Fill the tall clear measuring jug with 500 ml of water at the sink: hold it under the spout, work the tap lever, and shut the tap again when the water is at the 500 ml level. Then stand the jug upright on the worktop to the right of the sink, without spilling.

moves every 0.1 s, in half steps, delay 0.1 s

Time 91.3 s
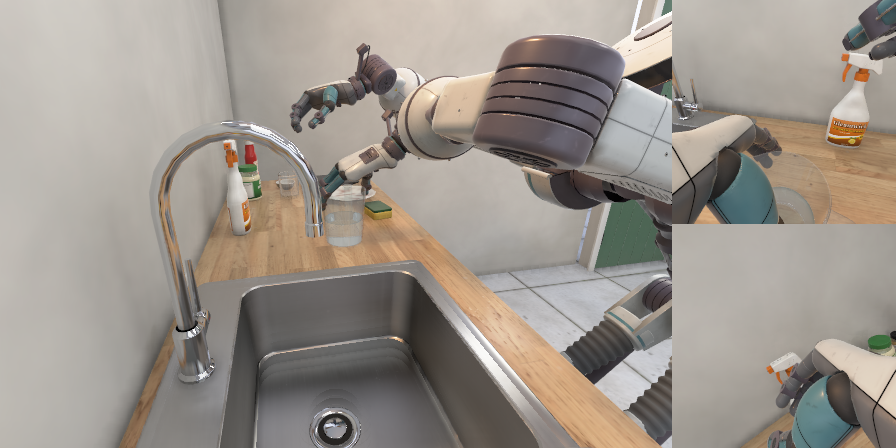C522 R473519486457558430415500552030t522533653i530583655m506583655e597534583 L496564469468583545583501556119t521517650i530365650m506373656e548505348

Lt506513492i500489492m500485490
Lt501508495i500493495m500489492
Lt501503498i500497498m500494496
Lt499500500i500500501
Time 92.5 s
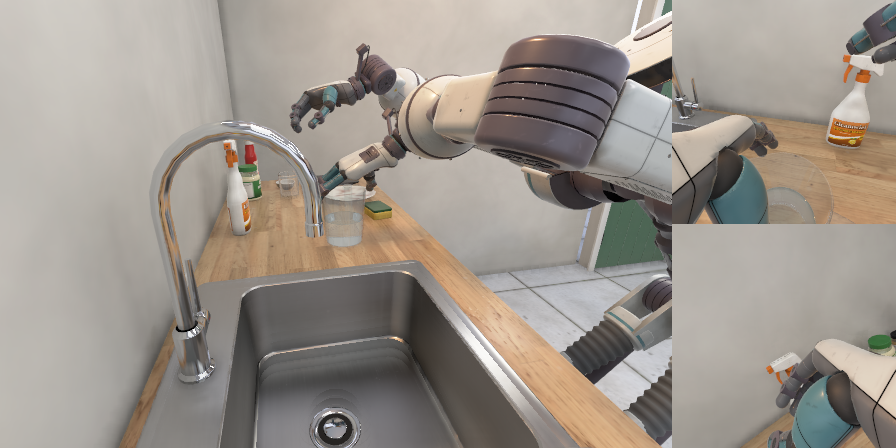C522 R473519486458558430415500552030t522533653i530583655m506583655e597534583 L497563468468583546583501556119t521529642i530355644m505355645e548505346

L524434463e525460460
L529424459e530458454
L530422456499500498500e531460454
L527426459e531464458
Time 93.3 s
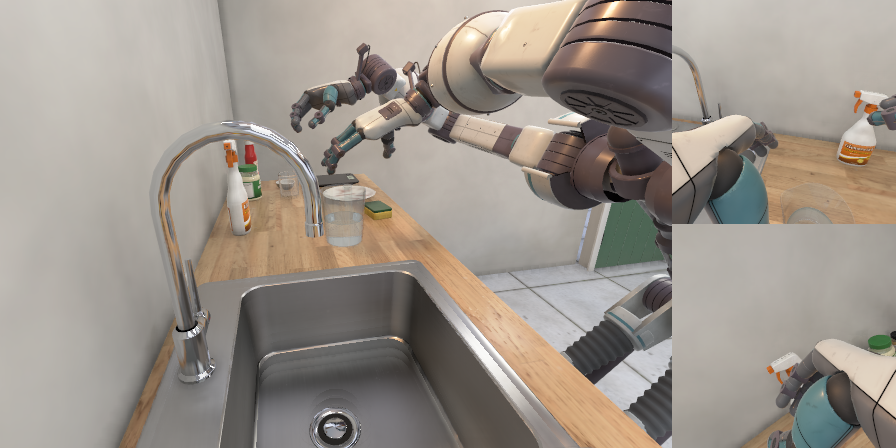C522 R473519486457558430415500552030t522533653i530583655m506583655e597534583 L506538455469583546583500556119t521529642i530355644m505355645e558493332

L498500501
hold
hold
L502500499
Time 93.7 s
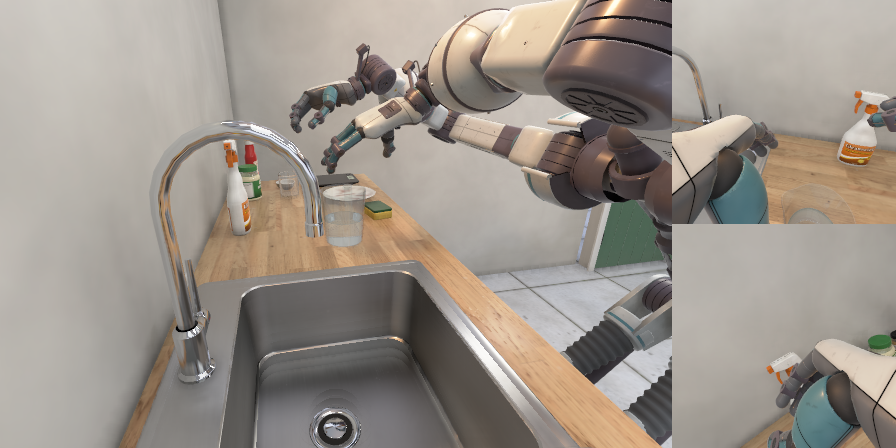C522 R473519486458558430415500552030t522533653i530583655m506583655e597534583 L506538455469583546583500556119t521529642i530355644m505355645e558492331

hold
hold
hold
hold
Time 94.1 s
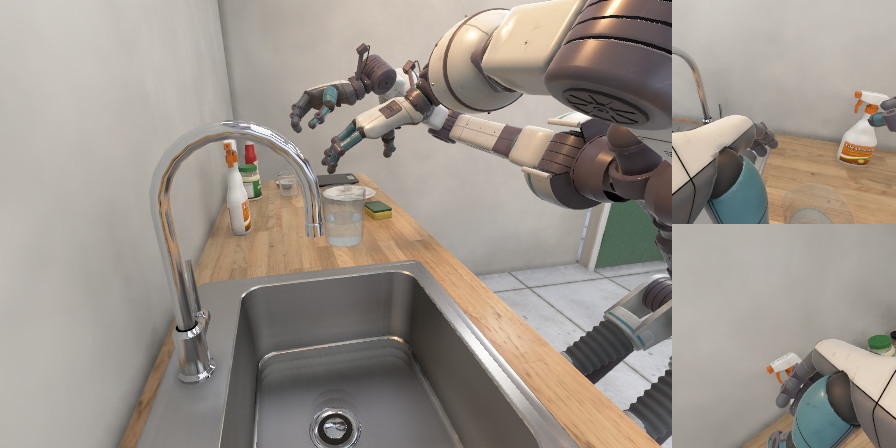C522 R473519486457558430415500552030t522533653i530583655m506583655e597534583 L506538455469583546583500556119t521529642i530355644m505355645e558492331

hold
hold
hold
hold
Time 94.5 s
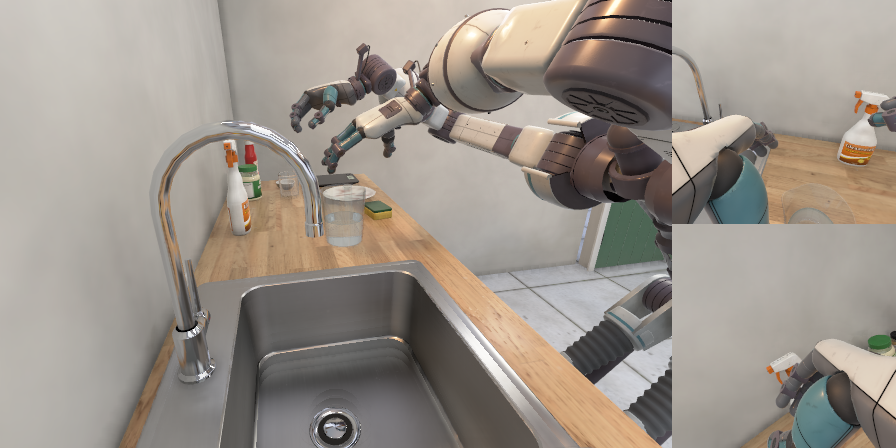C522 R473519486457558430415500552030t522533653i530583655m506583655e597534583 L506538455469583546583500556119t521529642i530355644m505355645e558492331

hold
hold
hold
hold
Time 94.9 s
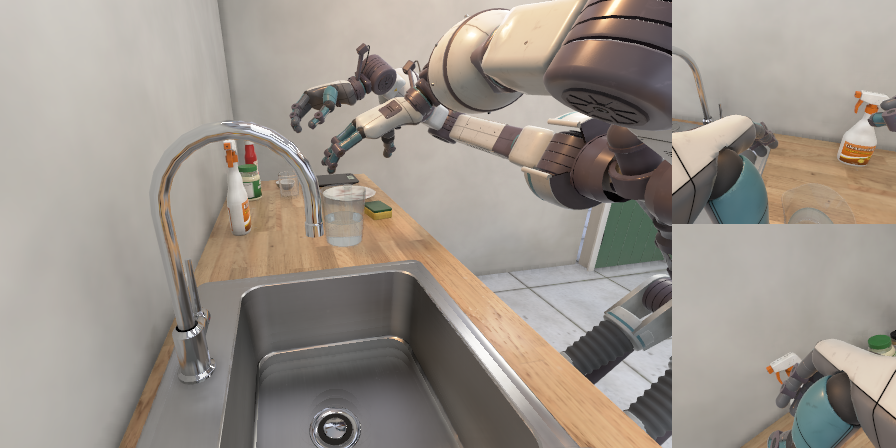C522 R473519486457558430415500552030t522533653i530583655m506583655e597534583 L506538455469583546583500556119t521529642i530355644m505355645e558492331

done
